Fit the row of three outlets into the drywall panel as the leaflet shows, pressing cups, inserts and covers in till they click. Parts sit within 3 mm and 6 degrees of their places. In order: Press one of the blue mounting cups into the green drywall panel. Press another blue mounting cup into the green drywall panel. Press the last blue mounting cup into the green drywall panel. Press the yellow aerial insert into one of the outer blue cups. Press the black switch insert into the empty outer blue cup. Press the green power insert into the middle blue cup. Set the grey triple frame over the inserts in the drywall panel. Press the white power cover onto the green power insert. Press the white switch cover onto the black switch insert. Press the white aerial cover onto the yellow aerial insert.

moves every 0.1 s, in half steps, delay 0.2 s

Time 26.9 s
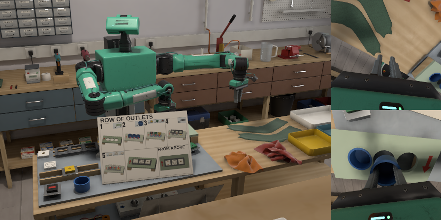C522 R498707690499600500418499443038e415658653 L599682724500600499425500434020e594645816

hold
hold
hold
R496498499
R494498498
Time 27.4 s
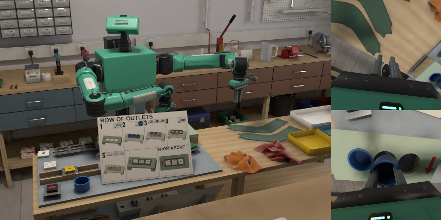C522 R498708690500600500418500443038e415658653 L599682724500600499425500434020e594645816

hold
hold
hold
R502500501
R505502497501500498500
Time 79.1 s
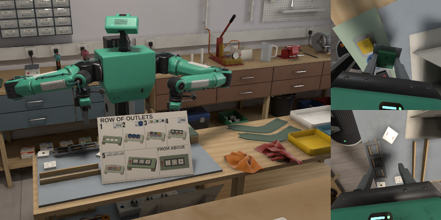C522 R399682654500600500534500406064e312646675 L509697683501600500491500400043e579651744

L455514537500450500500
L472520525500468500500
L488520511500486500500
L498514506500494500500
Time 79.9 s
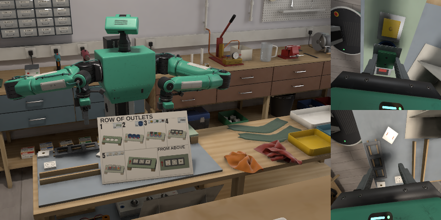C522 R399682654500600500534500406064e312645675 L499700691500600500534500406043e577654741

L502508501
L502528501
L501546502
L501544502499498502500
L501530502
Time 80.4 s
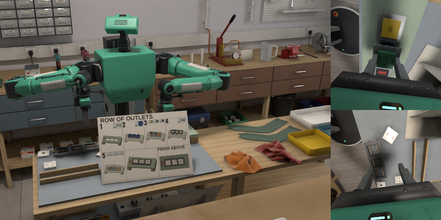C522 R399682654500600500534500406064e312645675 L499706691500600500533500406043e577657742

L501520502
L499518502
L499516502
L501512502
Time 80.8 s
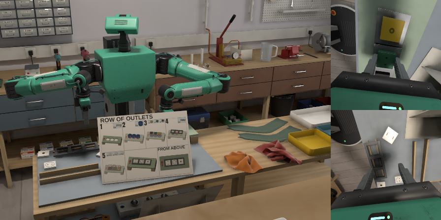C522 R399682654500600500534500406064e312645675 L499712691499600500534500406043e577660743

L501504502
L501500502
L501498502
hold
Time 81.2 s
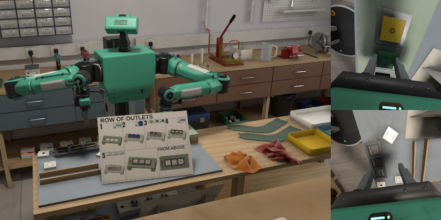C522 R399682654500600500534500406064e312646675 L499713691500600500534500406043e577660742

hold
R491510508500500500534 L501498502499500502521
R481528515 L501496502
R468550524 L499480502
R460568530 L503462505
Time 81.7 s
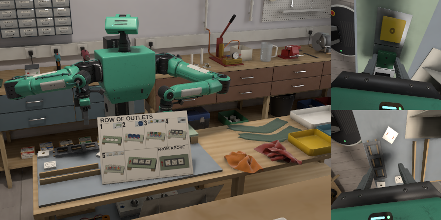C522 R398684655500600500534500406083e310646678 L499713691500600500534500406063e577660743

R453580532 L523444515
R452584534 L546436528
R462576528 L571442542
R475562522 L589456552
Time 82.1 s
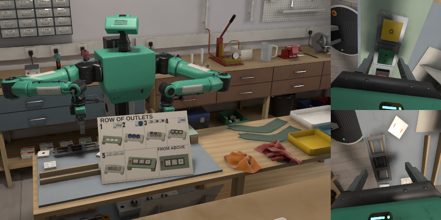C522 R389699660500600500534500406098e300649690 L502704693500600500534500406064e581655747

R485546514 L600466557
R494530507 L602474558
R497514503 L602480558e534486615
L599480559e527484617
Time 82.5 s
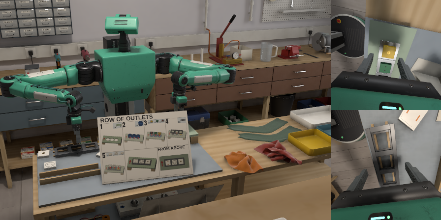C522 R384712664500600500534500406098e297649694 L522695704499600499534500406064e591651770

Re504498495 L599480559e518486614
L599480559501502498500
L602482558
L602482558
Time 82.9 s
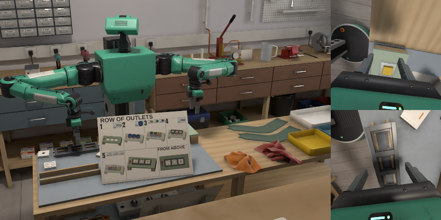C522 R383713664500600500534500406098e297649695 L543690716499600499534500406064e596648796

L600480557
L597480559
L598480557
L594480556
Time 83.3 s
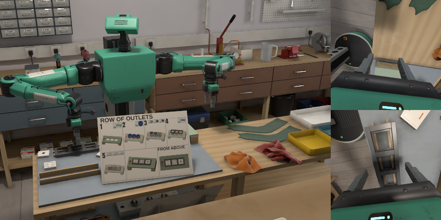C522 R383713664500600500534500406098e297649695 L565687728499600500533500406064e594647818

L582484548
L566486539
L548490529
L530494519
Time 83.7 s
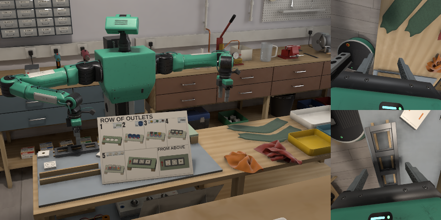C522 R383713665500600500534500406098e297649694 L585683739499600500533500406064e590646831

L514496510
hold
hold
hold
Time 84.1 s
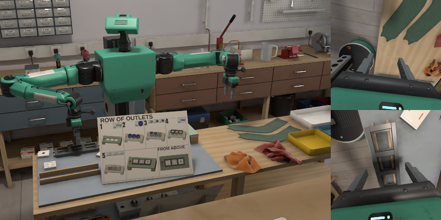C522 R383713664500600500534500406098e297649694 L591682742499600500534500406064e590646834

hold
hold
R498500499 L498498499
L496498499
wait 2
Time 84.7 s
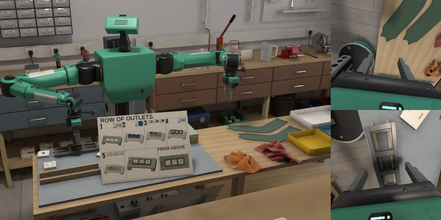C522 R383713664500600500534500406098e297649694 L590682742499600500534500406064e590646833

hold
R496516501
R494536498500502500500
R492546498
R494548498
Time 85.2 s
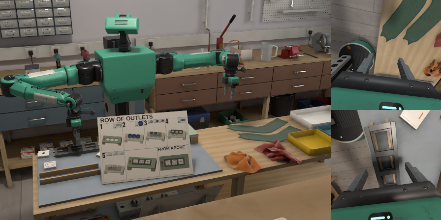C522 R383716664500600500534500406098e297650694 L590682742499600500534500406064e590646833

R496538499
R498524501
R499510502
R499502502
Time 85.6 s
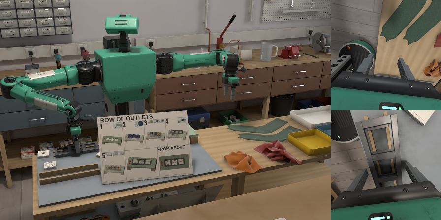C522 R382725663499600500533500406098e297651694 L590682742499600500534500406064e590646833

hold
hold
R499498502500502500472
hold
hold
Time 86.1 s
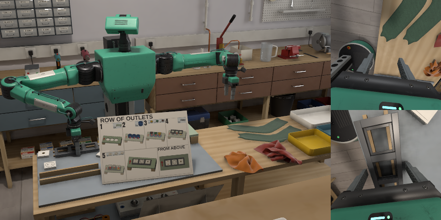C522 R382726664499600500533500406097e297651694 L590682742499600500534500406064e590646833

hold
R499490502
R499472502
R517452505
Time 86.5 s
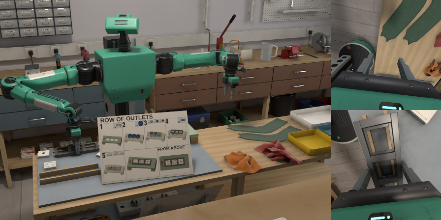C522 R382726664499600500532500405080e297651694 L590682742499600500534500406064e590646833

R545440511
R574444518500498500500
R596456523e568512412
R607468526
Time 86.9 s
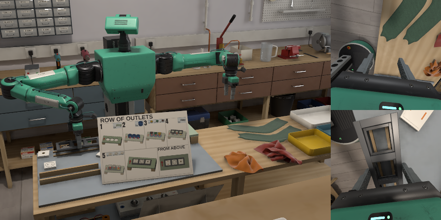C522 R389716665500600500532500405080e302652687 L590682742499600500534500406064e590646833

R613476528
R613480528
R613482528
R612484530
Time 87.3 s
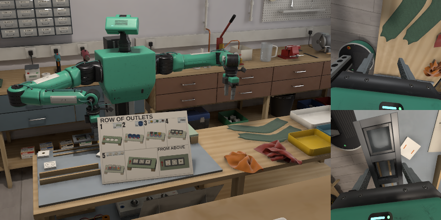C522 R413709670499600500533500406080e324655666 L590682742499600500534500406064e590646833

R613484528e634502438
R615484528
R613484528
R613484528499500498500
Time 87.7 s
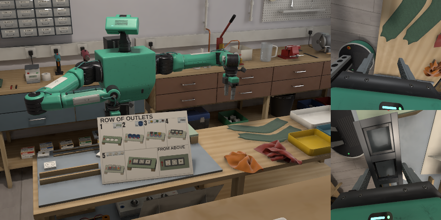C522 R438706676499600501533501406080e353657652 L590682742499600500534500406064e590646833

R613484528
R612484530
R610484529
R611488527e620488509
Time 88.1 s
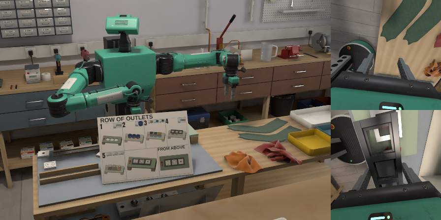C522 R464703681499600500533500406080e383657647 L590682742499600500534500406064e590646833

R611492527499498498500
R601500524
R583512521 L498498501
R557522513501500498500
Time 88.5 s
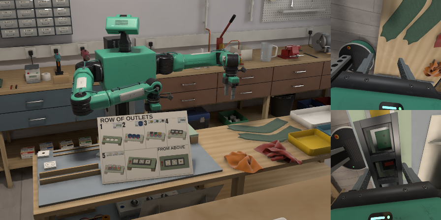C522 R488701687499600500534500406080e408655651 L590682742499600500534500406064e590646833

R527526506
R508520502
R500508500
hold
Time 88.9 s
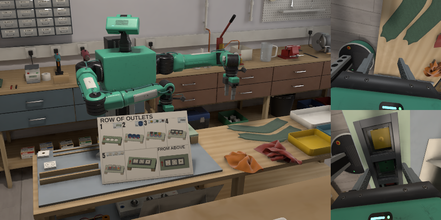C522 R499706690500600500534500406080e415658653 L591682742499600500534500406064e590646833

hold
hold
hold
R496498499
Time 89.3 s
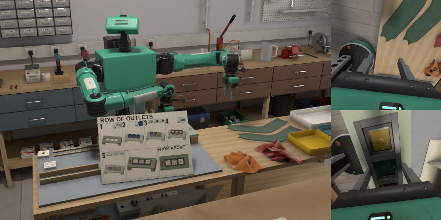C522 R500707690500600500534500406080e415658653 L591682742499600500534500406064e590646833

R494498498
hold
hold
hold
R498500501
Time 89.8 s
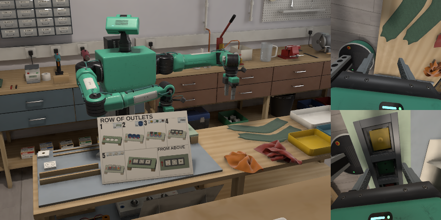C522 R499707689500600500534500406080e415658653 L591682742499600500534500406064e590646833

R499504502
R499506502502500501500
R498506501
R498506501
R498506501
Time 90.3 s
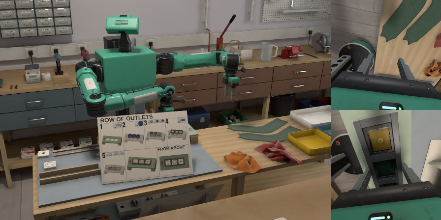C522 R500708689500600501534501406080e415659653 L591682742499600500534500406064e590646833

R498506501
R498504501
R498506501
R498508501
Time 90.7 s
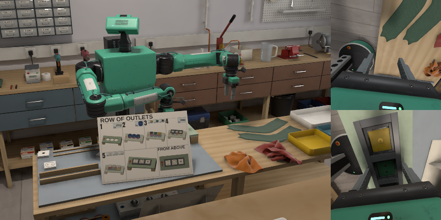C522 R500710689500600501534501406080e415660653 L590682742499600500534500406064e590646833

hold
hold
R498500501
R498496501499502502500
R498498501
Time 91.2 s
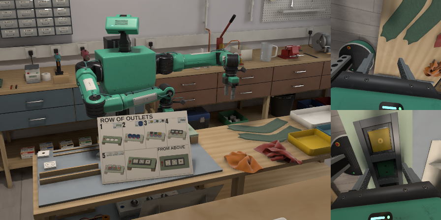C522 R500710689501600501534500406080e415660653 L590682742499600500534500406064e590646833

R498500501
R498504501
R498506501
hold
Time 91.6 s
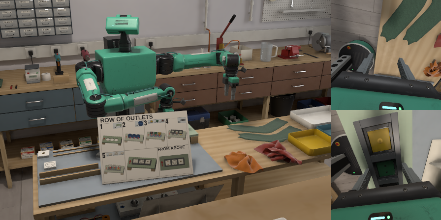C522 R499710689500600501533501406080e415660653 L591682742499600500534500406064e590646833

hold
hold
R498502501
R498506501
R498508501
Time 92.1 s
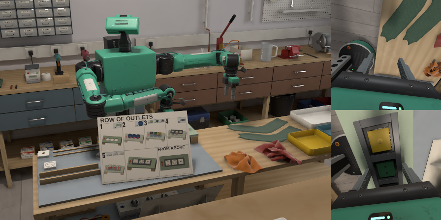C522 R499711689500600501533501406080e415660653 L591682742499600500534500406064e590646833

R498506499
hold
R498500501
hold
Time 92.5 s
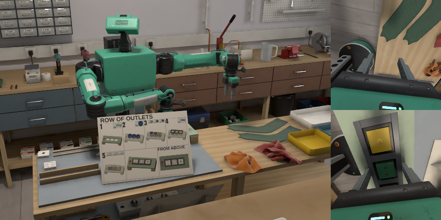C522 R499713689500600501533501405080e415661654 L591682742499600500534500406064e590646833

hold
R498500501501500498518
hold
hold
hold
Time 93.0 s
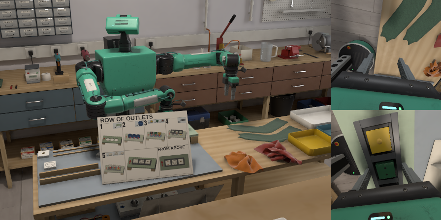C522 R499713689500600501533501406098e415661654 L591682742499600500534500406064e590646833

R498494501
R498478501
R490460497500502500500
R463450485500510500500e471470487
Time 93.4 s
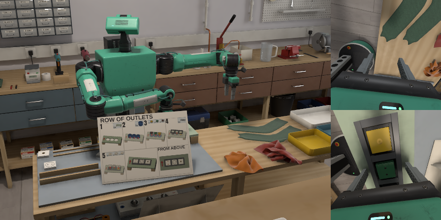C522 R499711689500600501533501406098e415661653 L591682742499600500534500406064e590646833

R430450468500520500500
R404466457500526500500
R390482450500530500500
R386496449500534500500
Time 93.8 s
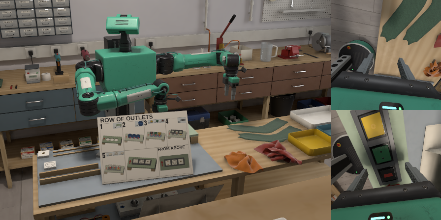C522 R487702683501600501520501402098e401656649 L590682742499600500534500406064e590646833

R386504449500534500500
R388506449499536502500e374498502
R386506449499538502500
R386506449500538500500
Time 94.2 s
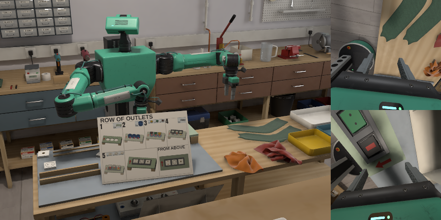C522 R462702672501600500495500400098e374656648 L590682742499600500534500406064e590646834

R386508447500538500500
R386506447502540501500
R388506449502540501500
R388506449499540502500e391488551
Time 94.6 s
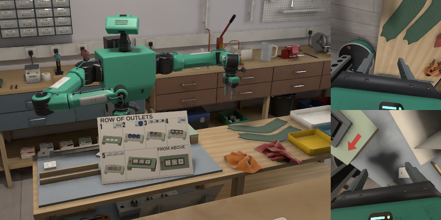C522 R438704661501600500466501406098e346656654 L590682742499600500534500406064e590646834

R388506449499540502500
R388506448500540500500
R388506448500540500500
R386506449499538502500
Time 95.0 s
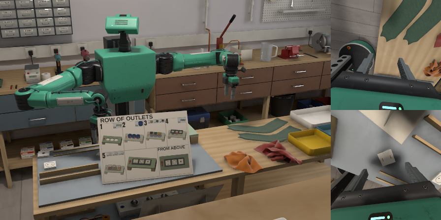C522 R413705650501600500439501421098e323654667 L590682742499600500534500406064e590646834

R388506449499536502500
R390508448500536500500
R390510448500536500500
R390512450499532502500
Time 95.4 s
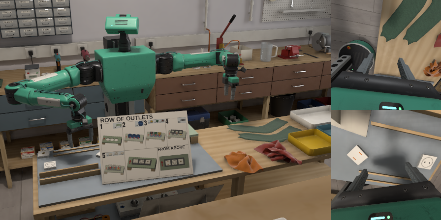C522 R389707638500600500419501441098e307652681 L590682742499600500534500406064e590646833

R394516451499530502500
R408524458498526499500
R428530468498520499500
R458532481499512502500
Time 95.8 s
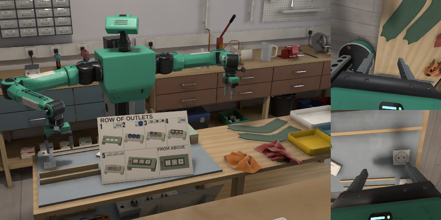C522 R366711628500600500408500461098e299650691 L590682742499600500534500406064e590646833

R481530492499506502500
R494518498
hold
hold
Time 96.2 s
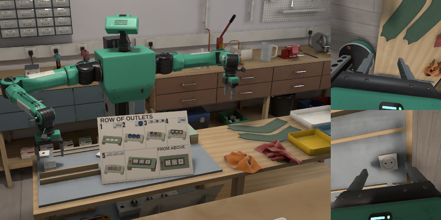C522 R360717625500600500406500466098e298651692 L590682742499600500534500406064e590646833

hold
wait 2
R501498502
R503498503
hold
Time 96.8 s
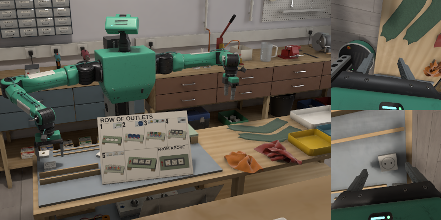C522 R360717625499600500406499466098e298651692 L590682742499600500534500406064e590646833

hold
hold
R496508501500500500471
R492518500
R490526499501502498500
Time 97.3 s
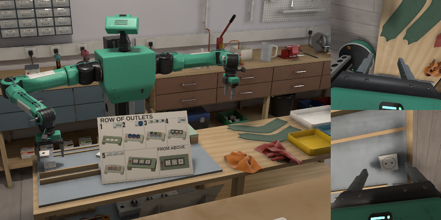C522 R360717625499600500406499466097e298651692 L590682742499600500534500406064e590646833

R488528498
R492526500
R498522501
R499516502
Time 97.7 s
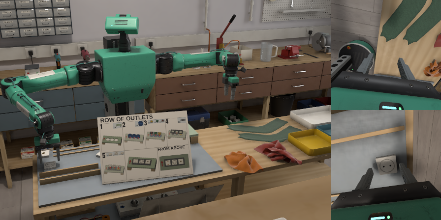C522 R358723625500600500406500467069e298651692 L590682742499600500534500406064e590646833

R499512502
hold
hold
hold
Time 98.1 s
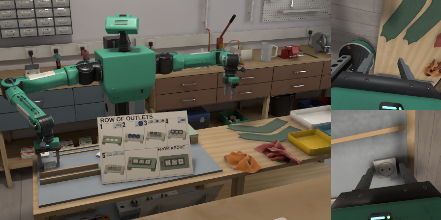C522 R358727625500600500406500467069e298652692 L590682742499600500534500406064e590646833

R499498502500500500474
hold
hold
hold
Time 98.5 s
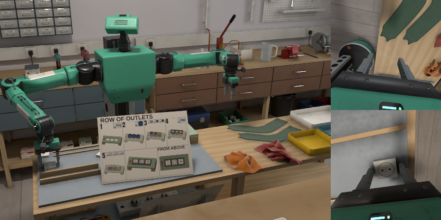C522 R358726625500600500406500467054e298652692 L590682742499600500534500406064e590646833

R499488502
R501472502
R516454509
R540442520
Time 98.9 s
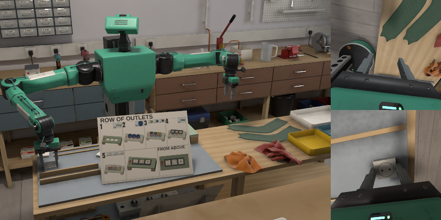C522 R358725625500600500406500467054e298651692 L590682742499600500534500406064e590646833

R565444532e513494479
R587456543
R598468548
R601478551500500500500
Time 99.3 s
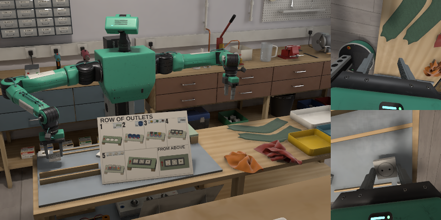C522 R369714630500600500406500467054e301651689 L590682742499600500534500406064e590645833

R603482552e546508445
R603486552
R604486550500500500500
R604486550
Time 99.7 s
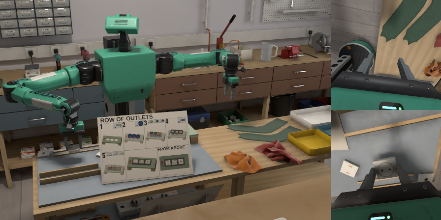C522 R391710640500600500405500467054e310653678 L590682742499600500534500406064e590646833

R603486552
R601486551
R602486550
R602486550e598502444
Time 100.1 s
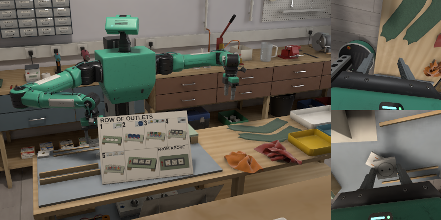C522 R415707651500600500405500467054e327656664 L590682742499600500534500406064e590646833

R604486550
R604486550
R603488552
R601486551498498499500
